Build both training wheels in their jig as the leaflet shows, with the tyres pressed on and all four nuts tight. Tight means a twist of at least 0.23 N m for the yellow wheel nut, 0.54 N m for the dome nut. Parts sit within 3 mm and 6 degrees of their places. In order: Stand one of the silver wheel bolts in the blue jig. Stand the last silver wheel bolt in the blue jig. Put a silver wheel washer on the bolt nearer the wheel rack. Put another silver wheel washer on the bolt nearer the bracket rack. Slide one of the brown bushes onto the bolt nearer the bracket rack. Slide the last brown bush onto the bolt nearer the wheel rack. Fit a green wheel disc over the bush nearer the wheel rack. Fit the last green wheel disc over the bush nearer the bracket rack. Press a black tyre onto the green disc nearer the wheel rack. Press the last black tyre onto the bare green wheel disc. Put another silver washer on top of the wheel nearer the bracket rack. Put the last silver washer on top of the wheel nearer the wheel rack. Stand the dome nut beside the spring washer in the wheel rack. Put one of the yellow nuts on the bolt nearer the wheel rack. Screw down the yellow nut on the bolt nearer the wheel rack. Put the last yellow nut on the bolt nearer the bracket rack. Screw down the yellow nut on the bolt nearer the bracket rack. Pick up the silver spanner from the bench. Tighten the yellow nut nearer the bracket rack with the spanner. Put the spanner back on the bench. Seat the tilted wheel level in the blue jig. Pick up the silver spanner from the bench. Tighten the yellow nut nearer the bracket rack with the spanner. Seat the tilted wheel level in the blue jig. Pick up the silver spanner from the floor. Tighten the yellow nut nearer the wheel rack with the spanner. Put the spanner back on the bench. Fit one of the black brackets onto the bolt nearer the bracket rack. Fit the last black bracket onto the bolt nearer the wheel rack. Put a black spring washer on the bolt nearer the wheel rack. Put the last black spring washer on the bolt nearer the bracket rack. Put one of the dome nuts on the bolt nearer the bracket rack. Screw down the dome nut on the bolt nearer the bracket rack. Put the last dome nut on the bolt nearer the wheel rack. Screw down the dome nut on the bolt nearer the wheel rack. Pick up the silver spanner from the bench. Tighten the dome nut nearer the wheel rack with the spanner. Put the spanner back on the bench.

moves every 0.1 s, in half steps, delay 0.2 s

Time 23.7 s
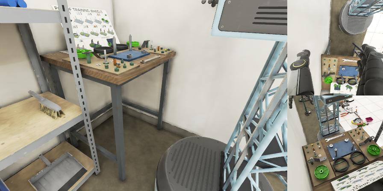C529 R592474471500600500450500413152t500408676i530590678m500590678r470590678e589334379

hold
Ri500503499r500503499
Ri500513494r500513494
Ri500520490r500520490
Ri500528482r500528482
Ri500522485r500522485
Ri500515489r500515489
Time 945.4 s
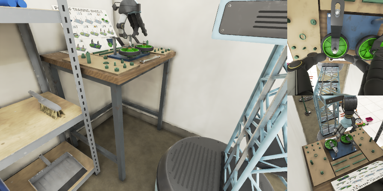C529 R483520456500600500553500585058t500459664i530623659m500540668r470622659e525358402

R500500500t500499501
R500500500t500498501i500501498m500502501r500502498
Rt500489506i500495504m500511506r500495503
Rt500469510i500482512m500525510r500483512
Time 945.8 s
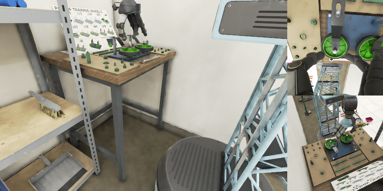C529 R483520456500600500553500585062t500456668i530622659m500541669r470622659e525358402

Rt500461508i500474515m500538509r500474516
Rt500466503i500478511m500534504r500479511
Ri500487505
Rt500490499i500495502m500510499r500494502
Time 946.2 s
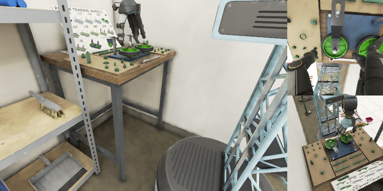C529 R483520456500600500554500584135t500420678i530596676m500578680r470597676e525358402

Rt500495499i500498501m500506499
Rt500495499
Rr500499500
Rt500502499i500496500m500497500r500496500
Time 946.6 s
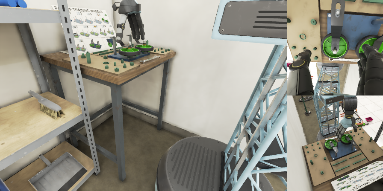C529 R483520456500600500554500584152t500410677i530591678m500590678r470591678e525358402

Rt500507500i500493500m500493500r500493500
Rt500510500i500490500m500490500r500491500
Rt500510499i500490499m500490499r500490499
Rt500509499i500490499m500490499r500489499
Rt500508500i500490500m500490500r500489500
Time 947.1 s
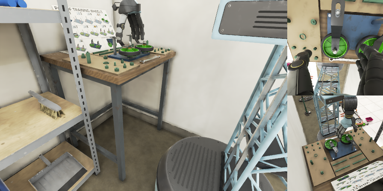C529 R483520456500600500554500584142t500416677i530582679m500581679r470582679e525358402

Rt500507500i500490500m500489500r500490500
Rt500506500i500489500m500489500r500489500
Rt500507500i500488500m500489500r500489500
Rt500507499i500488500m500489500r500488500
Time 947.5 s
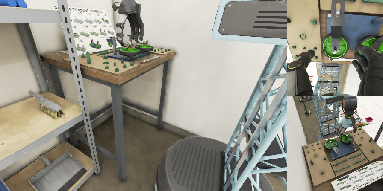C529 R483520456500600500554500584120t500425676i530569678m500569678r470569678e525358402

Rt500508499i500488500m500489500r500488500
Rt500508499i500488500m500488500r500488500
Rt500509500i500488500m500488500r500488500
Rt500510500i500488500m500488500r500488500
